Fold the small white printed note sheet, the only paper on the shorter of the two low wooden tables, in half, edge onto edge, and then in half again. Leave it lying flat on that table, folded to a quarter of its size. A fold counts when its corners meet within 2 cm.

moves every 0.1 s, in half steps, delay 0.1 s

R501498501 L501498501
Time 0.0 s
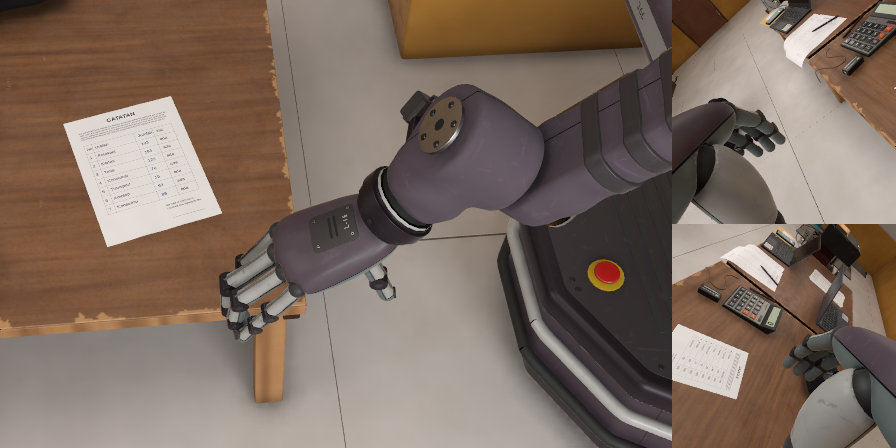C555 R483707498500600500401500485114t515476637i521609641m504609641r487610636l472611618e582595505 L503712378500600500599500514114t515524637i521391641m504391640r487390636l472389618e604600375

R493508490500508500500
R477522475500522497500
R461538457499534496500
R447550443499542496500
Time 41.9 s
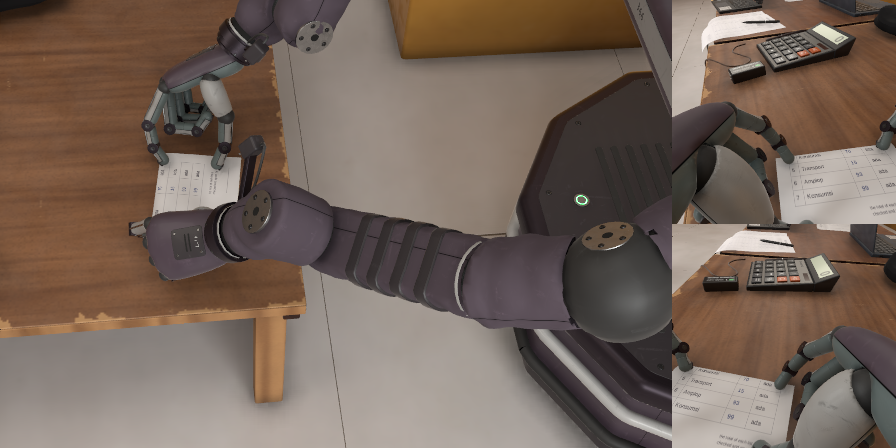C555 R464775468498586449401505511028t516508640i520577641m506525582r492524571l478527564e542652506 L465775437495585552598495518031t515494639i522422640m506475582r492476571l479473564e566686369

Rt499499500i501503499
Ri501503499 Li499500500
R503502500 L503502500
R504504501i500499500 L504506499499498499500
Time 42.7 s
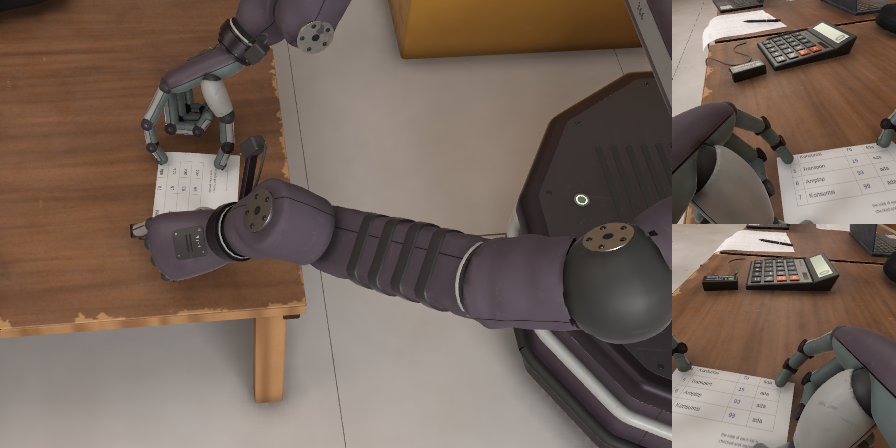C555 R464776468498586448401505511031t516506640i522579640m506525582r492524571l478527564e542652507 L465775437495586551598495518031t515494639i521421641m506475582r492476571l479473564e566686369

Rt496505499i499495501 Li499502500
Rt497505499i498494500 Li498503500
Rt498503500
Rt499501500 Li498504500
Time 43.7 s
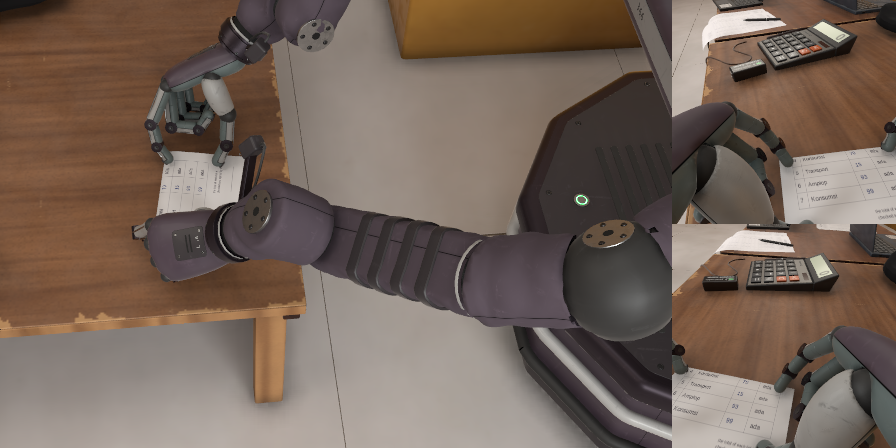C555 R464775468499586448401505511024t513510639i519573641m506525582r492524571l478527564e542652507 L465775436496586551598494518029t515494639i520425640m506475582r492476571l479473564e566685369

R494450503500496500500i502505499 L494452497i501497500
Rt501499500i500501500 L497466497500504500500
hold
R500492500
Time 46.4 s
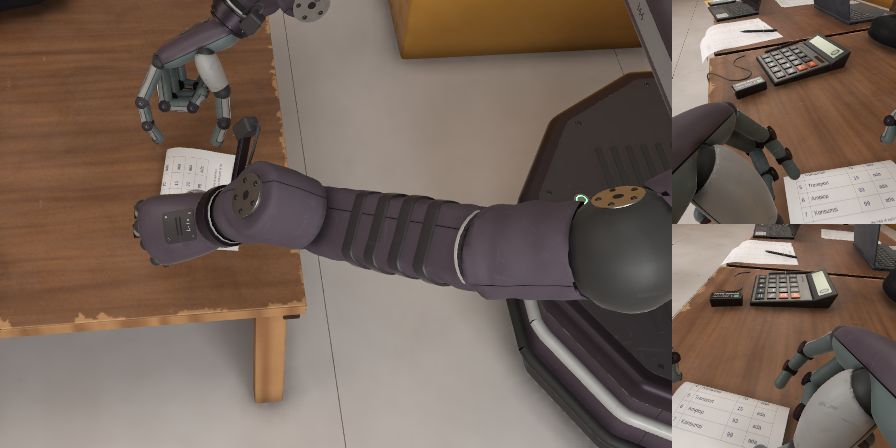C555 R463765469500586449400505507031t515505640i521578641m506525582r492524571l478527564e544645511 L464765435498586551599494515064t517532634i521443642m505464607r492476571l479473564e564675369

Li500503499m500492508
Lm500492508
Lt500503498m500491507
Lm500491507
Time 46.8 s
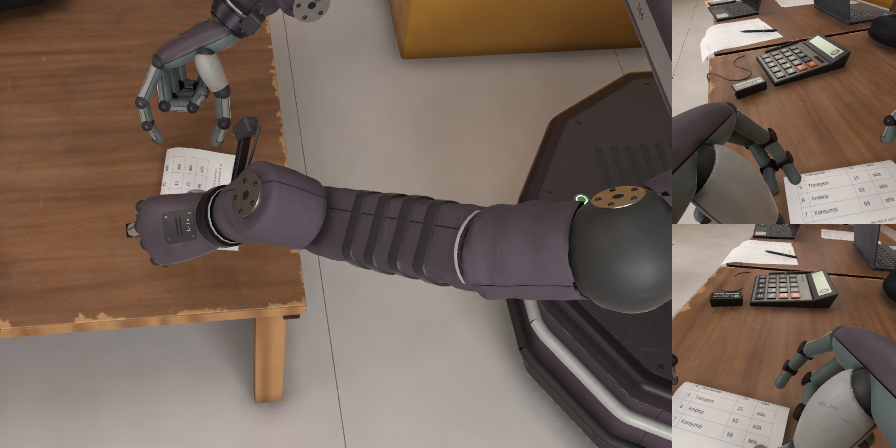C555 R463765469500586449400505507031t515505640i521578641m506525582r492524571l478527564e544645511 L464765435498586551599494515069t516534633i521447640m505454617r492476571l479473564e564675369

Rt500489500i500493500m500501508 Lm500490507
Rt502489502i502494502m500503509 Lm500490507
Rt503484500i502494502m500503509 Lm500489506
Rt502483498i501494501m500504509 Lt500499500m500489505
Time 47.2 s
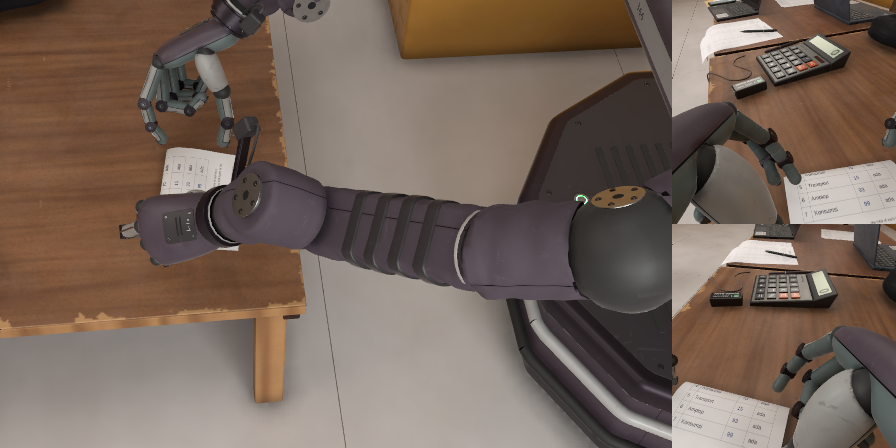C555 R463765469500586449400505507039t516495641i522572642m506527589r492524571l478527564e544645511 L464765435498586551599494515078t516537631i521447640m505441627r492476571l479473564e564675369

Rt500481496i500492500m499504509 Lt500499501m499488505
Rt499484495i499491499m499505509 Lm499488505
Rt499485494i499491499m499505509 Lm500488504
Rt499487494i499491499m500506509 Lt500503498m500487503
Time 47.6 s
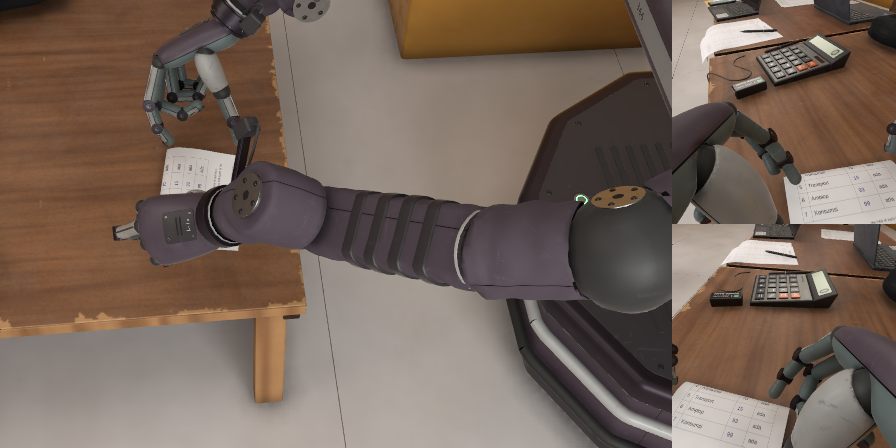C555 R463765469500586449400505507059t517474637i522563642m505532600r492524571l478527564e544645511 L464765435498586551599494515083t516534633i521447640m504426633r492476571l479473564e564675369

Ri499491499m500506509 Lm500487503
Rm500507509 Lm500487502
Rm500508508 Lm500487501
Rm500508508 Lt500499501m500486501
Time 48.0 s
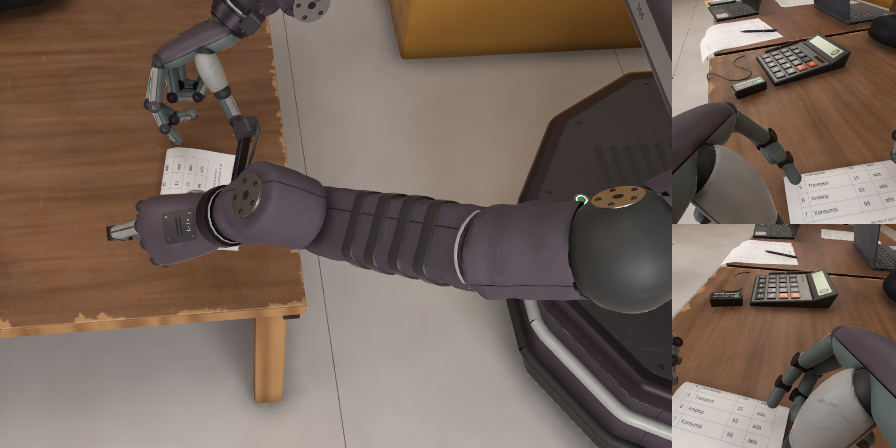C555 R463765469500586449400505507063t517469634i521553641m505540612r492524571l478527564e544645511 L464765435498586551599494515094t516537631i521447640m504410637r492476571l479473564e564675369

Rm500509508 Lm500487500
Rm500509508 Lm500490500
Rm500510507 Lt500503498m500492501
R503498500501498501500m500510507 L503498500499502501500
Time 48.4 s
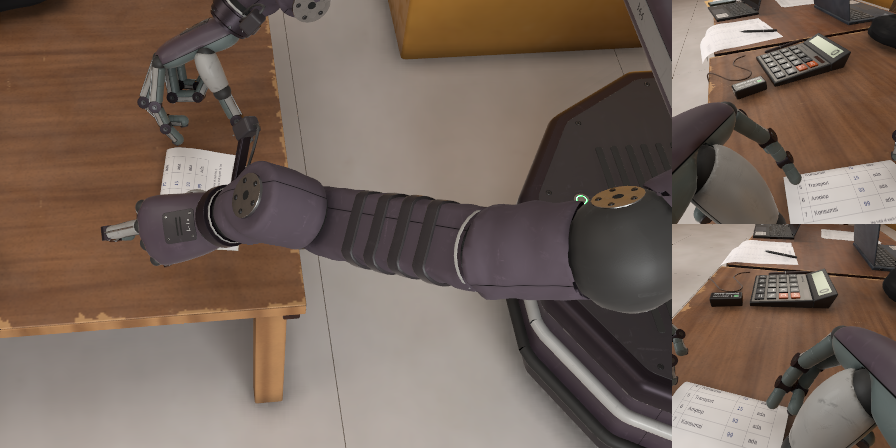C555 R463765469500586449400505507070t517467634i521553641m505551622r492524571l478527564e544645511 L464765435498586551599494515098t516534633i521447640m504394637r492476571l479473564e564675369

R506496500507494501500m500511506 L504496501492508503500m500496501
R510494498516488504500m500511506 L510496501484516504500m500496501
R516492498521482504500m500512505 L514494503479522504500t500499500m500496501
R520494497524478507500m500512505 L517494503475526506500t500499501m500496501
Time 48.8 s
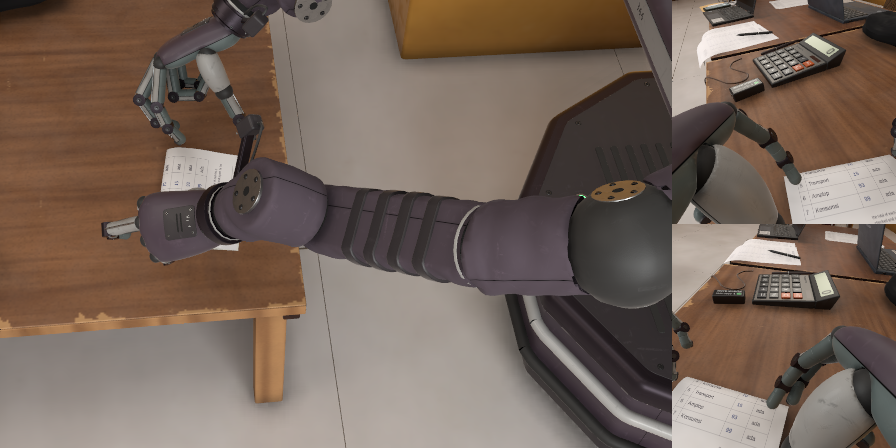C555 R464765469501588452400504504077t517466633i521553641m505565631r492524571l478527564e544644510 L465765435499588548599496510105t516537631i521447640m504388639r492476571l479473564e564673369

R523494500526478505500m500512504 L518494504475526506500m500496501
R524496498527478507500m499513504 L521496504475528506500m500496501
R524496498527478507500m499513503 L523498503475528506500t500503498m500496501
R525498500526478508500m500513502 L525498503475528506500m500496501
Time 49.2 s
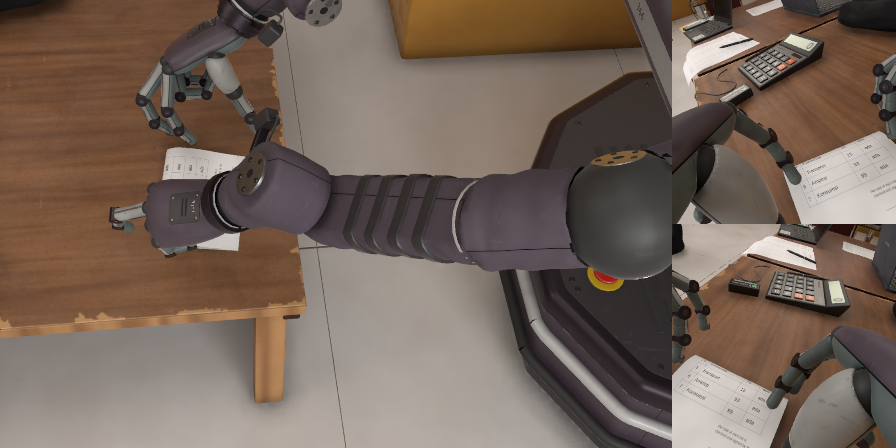C555 R467765469503594465400501492086t517466633i521553641m504581636r492524571l478527564e545640504 L468765435502594535600500496104t517534633i521447640m504383640r492476571l479473564e563667372

R527502501526478508500m500514502 L524500501473528507500
R528502500527478507500m500514501 L525502503473528507500
R528506500526478505500m500514500 L524504504473528507500t500499501
R527506498526478505500m500513500 L524506501473526504500
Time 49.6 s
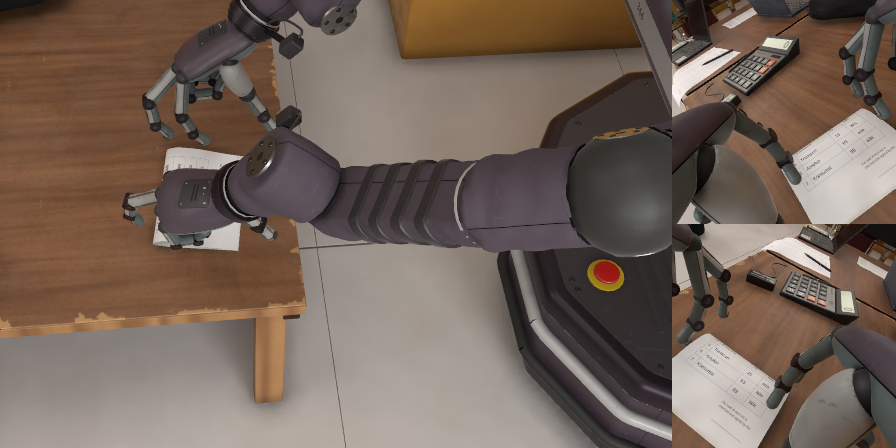C555 R472766470503598480402499479096t517466633i521553641m504601639r492524571l478527564e548637493 L472766435502598520598502480109t516537631i521447640m504379641r492476571l479473564e562662375

R525508500526478505500m500510500 L524508504473526504500
R525508497527478507500m500507501 L523508505475526506500t499503498
R524508498524482507500m500505501 L523508503477524506500e495482520
R523508500520484505500m500505501 L520508503480522506500
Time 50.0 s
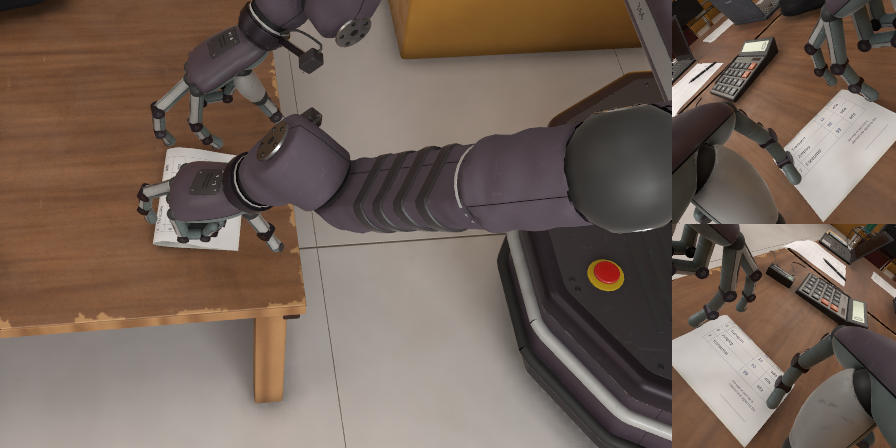C555 R475767471502600492405499469101t516466633i521553641m504612639r492524571l478527564e549636487 L475767435501600508595501468107t516536632i521447640m504379641r492476571l479473564e561659377

R518508501513490504500m500505501 L517508500486514503500
R516508501507494501500m500505501 L514508500
R513506501m500505501
hold
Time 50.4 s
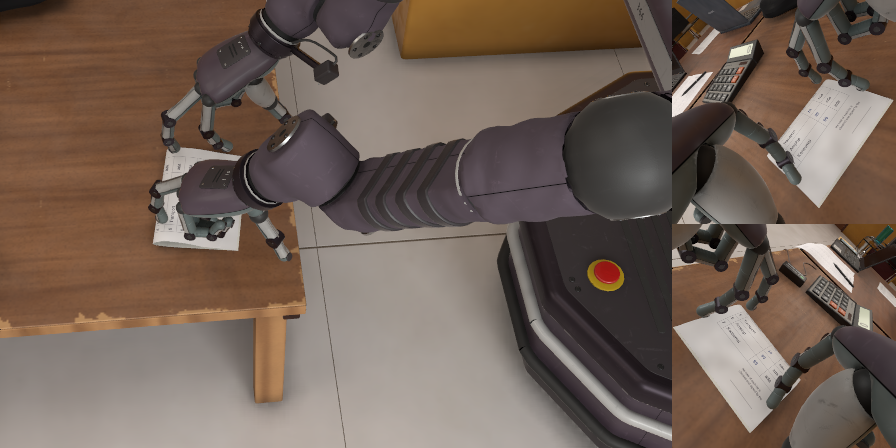C555 R478769471500600499407500464105t516465633i521553641m504618640r492524571l478527564e551637480 L477769434500600500592500460109t515538631i521447640m504379641r492476571l479473564e561657379

L504500501
hold
R500498500
hold
R500500500 L500500500
R500508500 L500508500
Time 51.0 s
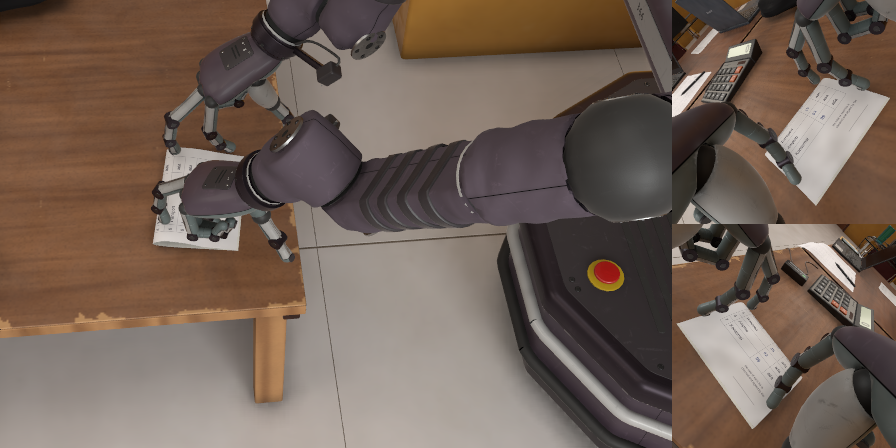C555 R478769471500600500407500463106t517465633i521553641m504621641r492524571l478527564e551637479 L478769434500600500592500460109t515538631i521447640m504379641r492476571l479473564e561658378

R499518499 L499516501
R499524499 L499524501
R500526500 L499524501
R500522500501502501500 L500522500
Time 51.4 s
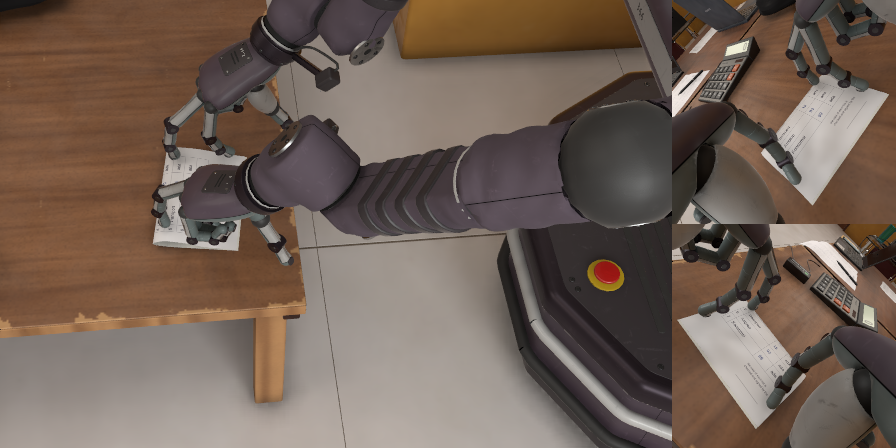C555 R478773471500600500407500463107t517465632i521553641m504621641r492524571l478527564e550639479 L477772434500600500592500460109t515538631i521447640m504379641r492476571l479473564e560661378

R500518500 L501518499
R500514500 L501514499
R501510501500500500500 L501510499
L501506501
